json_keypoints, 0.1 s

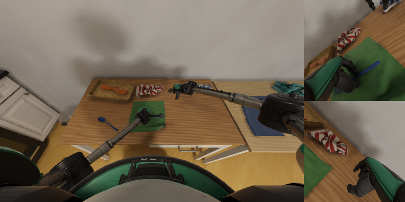R 584 -178 923, 6 1 -100, 99 14 7, 26, tips 15 18 124, 15 75 126, 7 44 74, -10 40 66, -22 39 60. L 449 33 838, 4 0 -100, -100 -4 -4, 21, tips 15 -29 124, 23 -65 126, 6 -65 125, -10 -40 66, -22 -40 59. Base. Head 0 52. Camera 76 0 1502, 62 0 -79, 0 -100 0
{"right": {"points": [575.8, -179.2, 1043.0, 560.7, -181.5, 921.7, 606.5, -174.9, 924.7], "thumb": [15.3, 18.2, 124.1], "index": [15.3, 75.4, 125.6], "middle": [6.6, 43.6, 74.1], "ring": [-10.2, 39.8, 66.2], "little": [-21.6, 39.2, 60.0]}, "left": {"points": [444.2, 33.2, 957.5, 428.0, 32.1, 836.8, 469.3, 33.6, 838.3], "thumb": [15.3, -28.5, 124.3], "index": [23.3, -64.8, 125.8], "middle": [6.4, -64.7, 125.3], "ring": [-9.9, -40.0, 66.0], "little": [-21.8, -39.6, 58.7]}, "base": [0.0, 0.0, 0.000], "head": [-0.001, 0.906]}

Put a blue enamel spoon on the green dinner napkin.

{"right": {"points": [576.0, -179.1, 1042.7, 560.9, -181.4, 921.5, 606.5, -174.8, 924.5], "thumb": [15.3, 18.3, 124.2], "index": [15.5, 75.5, 124.9], "middle": [6.6, 43.3, 73.5], "ring": [-10.2, 39.8, 66.3], "little": [-21.4, 39.2, 59.3]}, "left": {"points": [444.3, 33.2, 961.2, 428.3, 32.1, 840.5, 469.2, 33.6, 842.0], "thumb": [15.4, -28.0, 124.2], "index": [23.2, -64.8, 125.8], "middle": [6.4, -64.4, 125.3], "ring": [-10.0, -40.1, 65.7], "little": [-20.8, -38.6, 59.7]}, "head": [0.000, 0.905]}
